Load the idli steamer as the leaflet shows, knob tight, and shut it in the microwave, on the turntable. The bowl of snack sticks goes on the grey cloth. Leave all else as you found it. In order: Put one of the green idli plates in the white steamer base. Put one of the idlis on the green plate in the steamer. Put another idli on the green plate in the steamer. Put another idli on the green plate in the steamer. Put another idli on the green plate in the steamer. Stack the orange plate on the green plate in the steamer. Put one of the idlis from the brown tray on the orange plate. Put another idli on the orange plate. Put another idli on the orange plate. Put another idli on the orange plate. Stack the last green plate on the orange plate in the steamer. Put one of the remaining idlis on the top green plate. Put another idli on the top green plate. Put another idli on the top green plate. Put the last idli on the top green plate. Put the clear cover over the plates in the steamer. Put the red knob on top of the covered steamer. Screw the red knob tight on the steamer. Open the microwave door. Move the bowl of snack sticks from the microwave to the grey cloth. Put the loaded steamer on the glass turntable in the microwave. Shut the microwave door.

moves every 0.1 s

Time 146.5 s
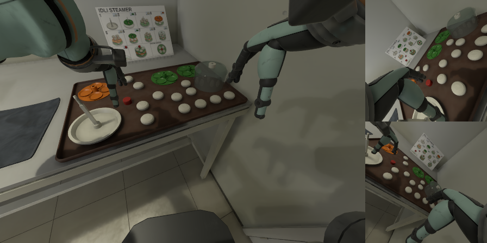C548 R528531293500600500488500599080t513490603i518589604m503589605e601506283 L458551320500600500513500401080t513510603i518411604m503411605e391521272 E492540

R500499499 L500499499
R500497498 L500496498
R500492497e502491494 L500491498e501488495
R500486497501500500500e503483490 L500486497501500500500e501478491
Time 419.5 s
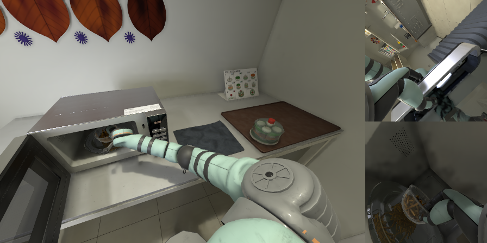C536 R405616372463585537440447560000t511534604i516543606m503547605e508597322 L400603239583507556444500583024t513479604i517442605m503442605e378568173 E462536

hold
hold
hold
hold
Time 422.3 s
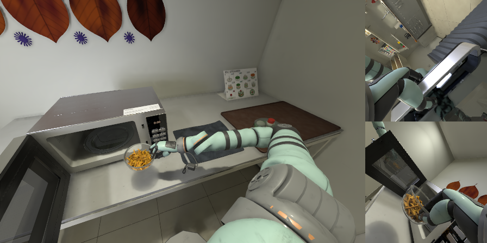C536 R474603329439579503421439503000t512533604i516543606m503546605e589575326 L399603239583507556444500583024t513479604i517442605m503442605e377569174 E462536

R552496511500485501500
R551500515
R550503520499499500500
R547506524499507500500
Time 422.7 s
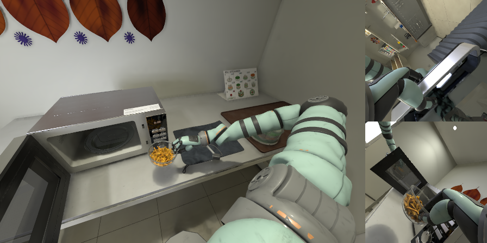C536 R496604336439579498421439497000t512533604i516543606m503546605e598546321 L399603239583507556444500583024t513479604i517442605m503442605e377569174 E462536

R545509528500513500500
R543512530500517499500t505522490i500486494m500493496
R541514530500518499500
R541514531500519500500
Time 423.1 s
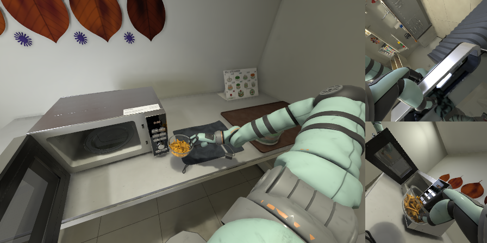C536 R512610348440580510422440514000t513533604i518544606m503546605e599536316 L399603239583507556444499583024t513479604i517442605m503442605e377569174 E462536

R542514532500519500500
R541513532501519499500
R541512532501519499500
R541512532500519500500
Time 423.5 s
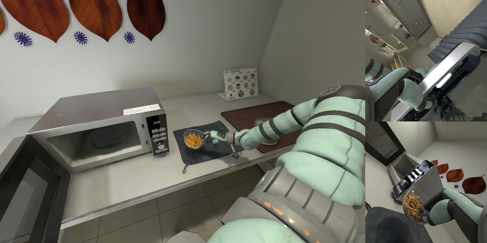C536 R530616362446580526428440536000t513533604i518544606m503546605e599536315 L399603239583507556444500583024t513479604i517442605m503442605e377569174 E462536

R542511532500519500500
R542510532501520499500
R540510530501519499500
R533509526501516499500
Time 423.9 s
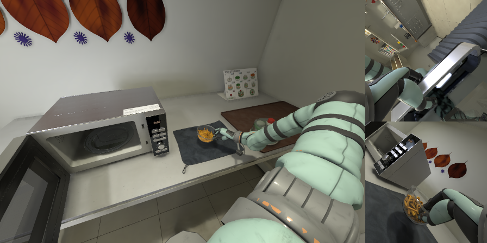C536 R549623377457581540441441556000t513533604i518544606m503546604e600539315 L399603239583507556444500583024t513479604i517442605m503442605e377569174 E462536

R525507521501513500500
R515503512501509500500
R507500505
R503498502501502500500
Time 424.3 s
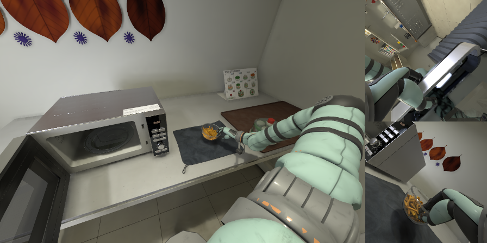C536 R555625382461581544447441561000t513533604i518544606m503546604e601542315 L399603239583507556444500583024t513479604i517442605m503442605e377569174 E462536

hold
hold
hold
hold
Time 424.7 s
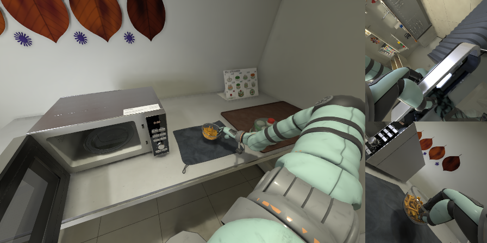C536 R555625383462581545448441562000t513533604i518544606m503546604e601542315 L399603239583507556444500583024t513479604i517442605m503442605e377569174 E462536

hold
R499498498
hold
hold
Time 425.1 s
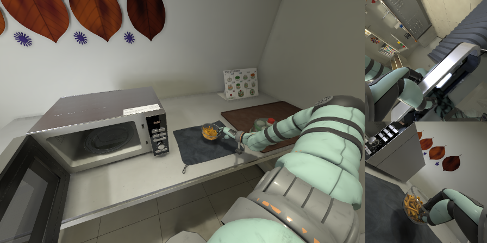C536 R555625383462581545448441562000t513533604i518544606m503546604e601542315 L399603239583507556444500583024t513479604i517442605m503442605e377569174 E462536

hold
hold
hold
hold
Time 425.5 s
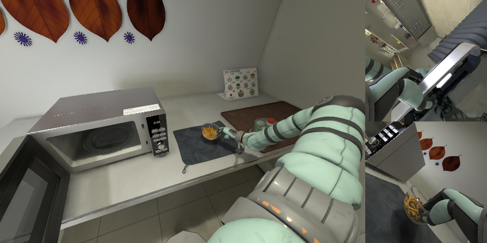C536 R555625383462581545448441562000t513533604i518544606m503546604e601542315 L399603239583507556444500583024t513479604i517442605m503442605e377569174 E462536

hold
hold
hold
hold
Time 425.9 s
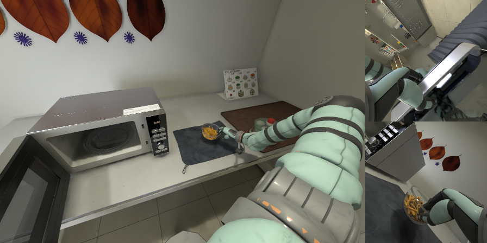C536 R555625383462581545448441562000t513533604i518544606m503546604e601542315 L399603239583507556444500583024t513479604i517442605m503442605e377569174 E462536

hold
hold
R500503499500500500500t503522490m501494497
R500508499499500499500
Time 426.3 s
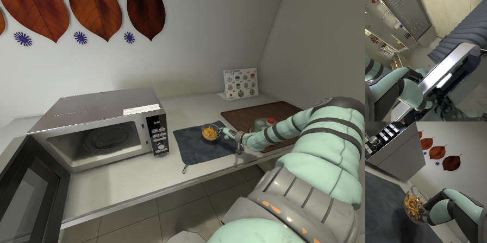C536 R555626383462581544448441562000t513533604i518544606m503546604e601543315 L399603239583507556444499583024t513479604i517442605m503442605e377569174 E462536

R501510499498500499500
R501510499498500499500
R500508499499500498500
R500505499499500498500
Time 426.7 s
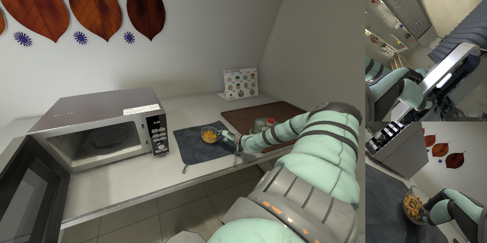C536 R555632383464584542446445564000t513533604i518544606m503546605e602547316 L399603239583507556444500583024t513479604i517442605m503442605e377569174 E462536

R500502499
R500501499t502517493i499490496m500495497
Rt501506498i500496499m500498499
Rt500499500i500501500m500501500
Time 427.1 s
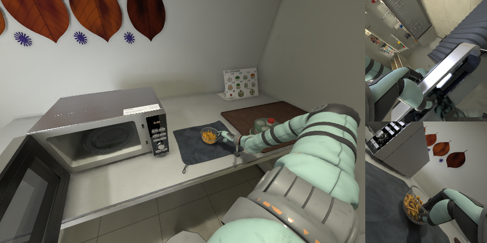C536 R555633383465584541446446564000t513533604i519545606m503547605e602548316 L399603239583507556444499583024t513479604i517442605m503442605e377569174 E462536

R501498499t500499500i499501500m500501500
Rt500499500i500503500m500502500
Rt500499500i500503500m500503500
Rt501496499i500508499m500506500
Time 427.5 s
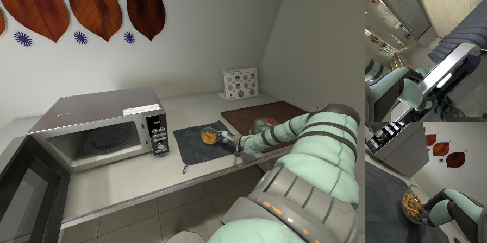C536 R555633383465584541446445564005t512530605i518546606m503549605e602548316 L399603239583507556444499583024t513479604i517442605m503442605e377569174 E462536

Rt501489499i500516498m500511500
Rt501487500i500520496m500511501
Rt500491500i500512499m500507500
Ri500503500
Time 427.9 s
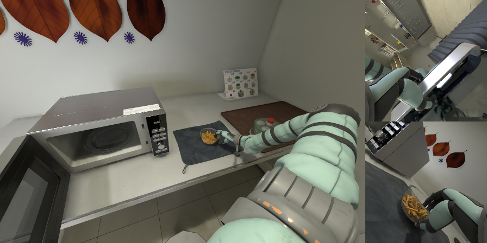C536 R555633383464584541446445564031t513518604i518563604m503560605e602548316 L399603239583507556444499583024t513479604i517442605m503442605e377569174 E462536

Rt500499500i500498501
R500497499
R502493497
R503487496
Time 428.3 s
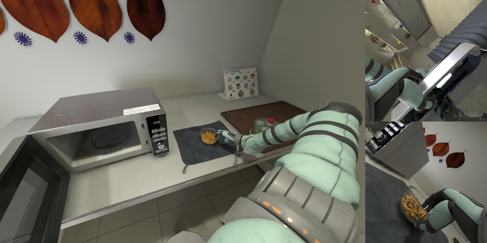C536 R556631382465584542446445564031t513517604i518561605m503561605e602547316 L399603239583507556444500583024t513479604i517442605m503442605e377569174 E462536

R505480494
R506475492
R503472494
R500472497
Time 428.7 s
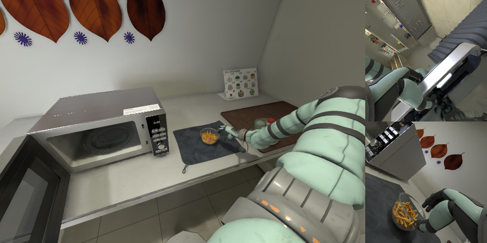C536 R557621380465584542446445564031t513517604i518561605m503561605e600536315 L399603239583507556444499583024t513479604i517442605m503442605e377569174 E462536

R500480498
R500490499
hold
hold
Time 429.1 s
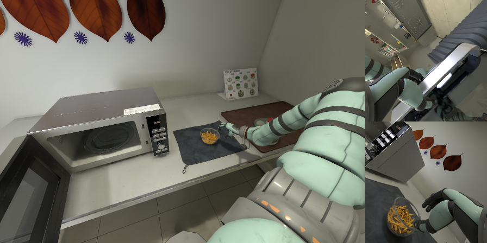C536 R557617380465584541446445564031t513517604i518561605m503561605e598531314 L399603239583507556444499583024t513479604i517442605m503442605e377569174 E462536

hold
hold
hold
Rt500497501i499504502m500497499
Rt500489501i498513502m501486490
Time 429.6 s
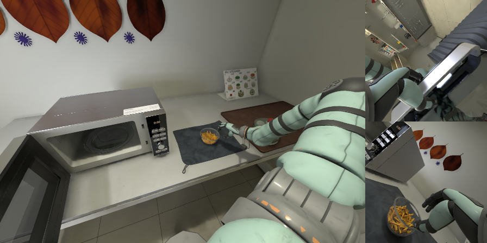C536 R557617380464584541446445564033t513516605i518564606m503559604e598531314 L399603239583507556444499583024t513479604i517442605m503442605e377569174 E462536

Rt500479500i496522500m502477473
Rt500476498i496522497m502481465
Rt500482498i497515497m501491470
Ri498507498
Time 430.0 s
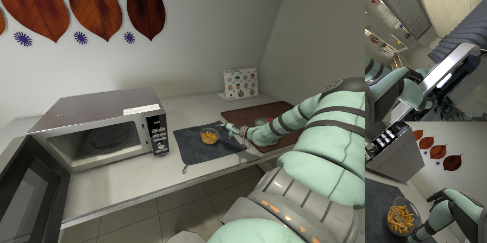C536 R557617380464584541446445564059t513491604i514588604m505537566e598531314 L399603239583507556444499583024t513479604i517442605m503442605e377569174 E462536

Rm500500493
hold
R501497499499500500500
R504494501497503502500
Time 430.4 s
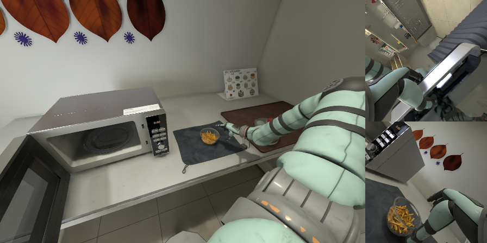C536 R557617380464584541446446565061t513490603i513589604m505537562e598530314 L399603239583507556444499583024t513479604i517442605m503442605e377569174 E462536

R506489503494507504500t500507501i500497501
R509485506492509505500t500512501i500492501
R511482508491510506500t500514501i500489501
R512481508490511507500t500505500i500488500
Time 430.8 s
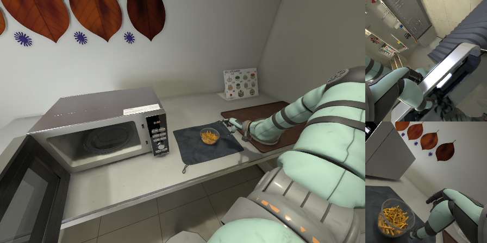C536 R562610383462586535461451578043t513502605i513579605m505537562e596525313 L399603239583507556444499583024t513479604i517442605m503442605e377569174 E462536

R511481508491511508500t500505500i500494500e496487494
R511481508492511508500t500504500i500497500
R511482507492510508500t500502500i500499500
R511482507492510509500
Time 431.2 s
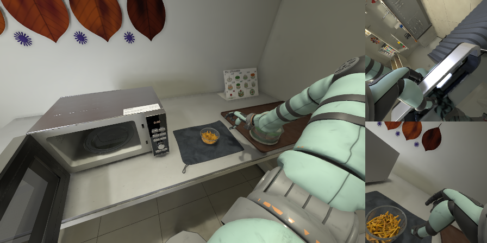C536 R566603387457585530481459589038t513505605i513574605m505537562e593518311 L399603239583507556444499583024t513479604i517442605m503442605e377569174 E462536

R512481507492510510500
R512482507493509510500
R512482507494509510500
R513482507494509510500
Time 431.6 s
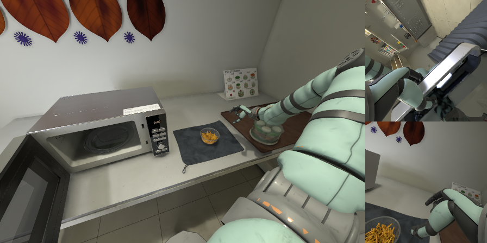C536 R571595390448581527500467595038t513505605i513574605m505537562e591514309 L399603239583507556444499583024t513479604i517442605m503442605e377569174 E462536

R513483506494509510500
R513483506495509510500
R513484505496509511500
R517489503497509511500
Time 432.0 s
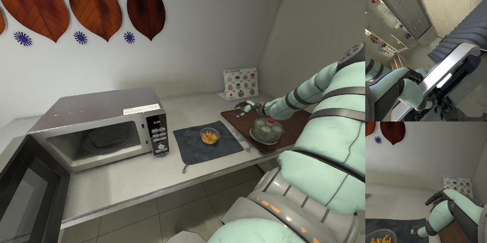C536 R577588393439573529517476596038t513505605i513574605m505537562e589512309 L399603239583507556444499583024t513479604i517442605m503442605e377569174 E462536

R521495501497509511500
R524502500498509511500
R526507498499508511500
R530509497499508511500
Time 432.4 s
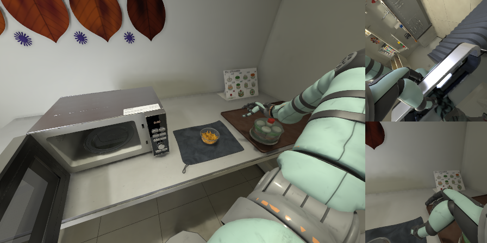C536 R588590393431563535533484593038t513505605i513574605m505537562e591515310 L399603239583507556444499583024t513479604i517442605m503442605e377569174 E462536

R532510497500508511500
R531509497501508511500
R531509497501508511500
R530509497501508511500
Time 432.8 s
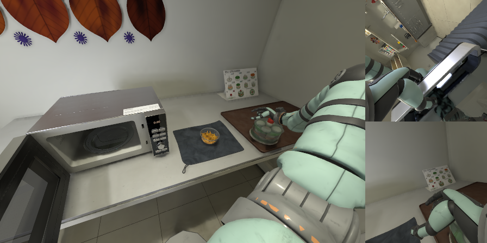C536 R602594393426550544546490588038t513505605i513574605m505537562e596523311 L399603239583507556444499583024t513479604i517442605m503442605e377569174 E462536

R529510497502508511500
R529511497503508510500
R529511497503508510500
R530510496504508510500
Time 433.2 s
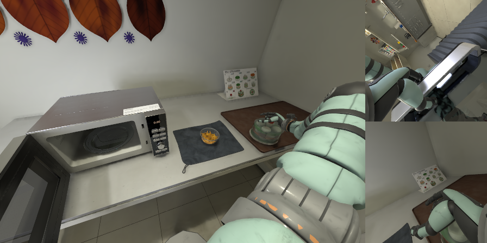C536 R615599392424536554557496582038t513505605i513574605m505537562e600533313 L399603239583507556444499583024t513479604i517442605m503442605e377569174 E462536

R530509495505508510500
R529509495505508510500
R528510495505508510500
R528510495506508509500
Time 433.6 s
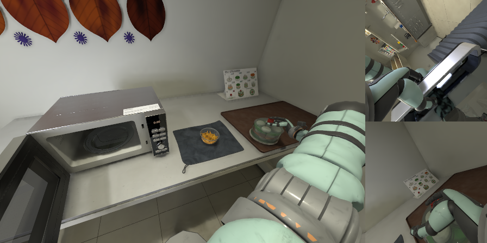C536 R626603390426522564565499576038t513505605i513574605m505537562e604545312 L399603239583507556444499583024t513479604i517442605m503442605e377569174 E462536

R528509496507508509500
R528510496507508509500
R527510497508508508500
R523508498507507506500
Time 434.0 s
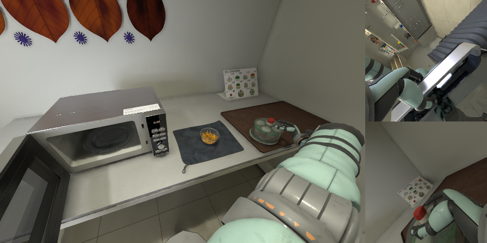C536 R640608389432504573574500568038t513505605i513574605m505537562e607560310 L399603239583507556444499583024t513479604i517442605m503442605e377569174 E462536

R518506499505506505500
R511503500503504503500
R504500500502502501500
hold
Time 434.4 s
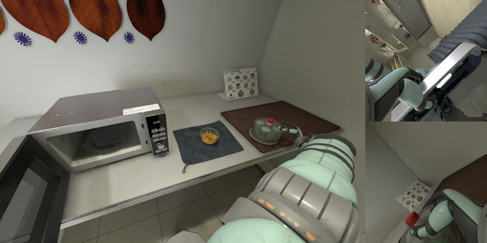C536 R645609389435498576576500565038t513505605i513574605m505537562e607569308 L399603239583507556444499583024t513479604i517442605m503442605e377569174 E462536

hold
hold
R500498499
R500498500
R497500506
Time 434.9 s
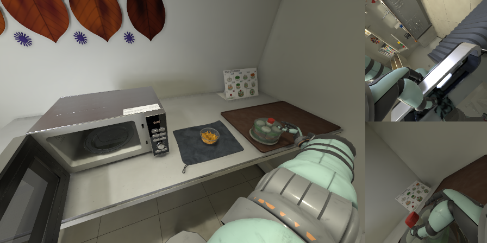C536 R645609390436498576576500564038t513505605i513574605m505537562e607569308 L399603239583507556444499583024t513479604i517442605m503442605e377569174 E462536

R492501512
R488501516
R486501517t500501500i500496500
R487499515t500502500i500495500
